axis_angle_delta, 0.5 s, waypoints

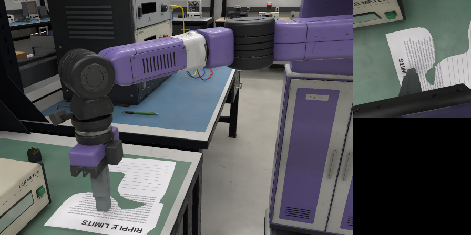R 594 -626 874, 0 0 -100, -100 -7 0, 0. Camera 1025 -354 1256, -89 -25 -38, -26 96 -1

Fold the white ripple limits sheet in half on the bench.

position: -5.5 -0.4 1.2; rotation: -0.45 0.71 0.54 0.1; gripper: 3.9
